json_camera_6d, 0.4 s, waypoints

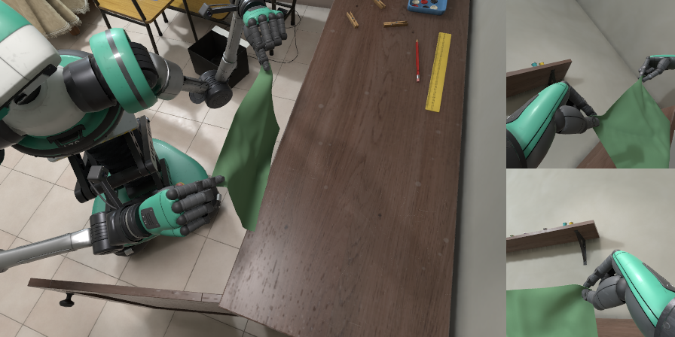R -60 23 505, 86 -37 34, 35 -6 -94, 0, tips 14 35 124, 18 48 125, 6 44 68, -10 41 60, -22 41 55. L 26 -213 623, 27 96 8, -8 -6 100, 0, tips 15 -40 126, 16 -54 126, 6 -44 68, -10 -41 60, -22 -41 55. Camera 1454, -8 -48 -88
{"right": {"position": [-0.060, 0.023, 0.505], "rotation": [-0.363, -0.929, -0.075, 0.347, -0.060, -0.936], "gripper": 0.000, "thumb": [0.014, 0.035, 0.124], "index": [0.018, 0.048, 0.125], "middle": [0.006, 0.044, 0.068], "ring": [-0.010, 0.041, 0.060], "little": [-0.022, 0.041, 0.055]}, "left": {"position": [0.026, -0.213, 0.623], "rotation": [-0.961, 0.272, -0.056, -0.076, -0.065, 0.995], "gripper": 0.000, "thumb": [0.015, -0.040, 0.126], "index": [0.016, -0.054, 0.126], "middle": [0.006, -0.044, 0.068], "ring": [-0.010, -0.041, 0.060], "little": [-0.022, -0.041, 0.055]}}

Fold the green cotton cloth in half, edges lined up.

{"right": {"position": [-0.058, 0.025, 0.509], "rotation": [-0.364, -0.929, -0.074, 0.348, -0.062, -0.935], "gripper": 0.000, "thumb": [0.015, 0.039, 0.123], "index": [0.018, 0.045, 0.124], "middle": [0.006, 0.044, 0.068], "ring": [-0.010, 0.041, 0.060], "little": [-0.021, 0.041, 0.055]}, "left": {"position": [0.029, -0.210, 0.628], "rotation": [-0.961, 0.269, -0.056, -0.077, -0.065, 0.995], "gripper": 0.000, "thumb": [0.015, -0.051, 0.123], "index": [0.018, -0.044, 0.123], "middle": [0.006, -0.044, 0.068], "ring": [-0.011, -0.041, 0.060], "little": [-0.021, -0.040, 0.055]}}
